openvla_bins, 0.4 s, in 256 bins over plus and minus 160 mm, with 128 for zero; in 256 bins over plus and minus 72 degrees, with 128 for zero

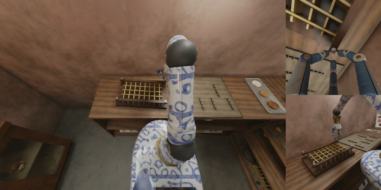R 189 -133 816, 0 54 84, 14 -83 53, 26, tips 0 -21 146, 19 11 147, -18 10 146. Base. Head 0 57. Camera 728, 0 -54 -84

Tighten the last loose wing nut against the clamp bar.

123 131 141 127 82 57 47 128 128 128 128 128 128 128 128 128 128 128 128 128 128
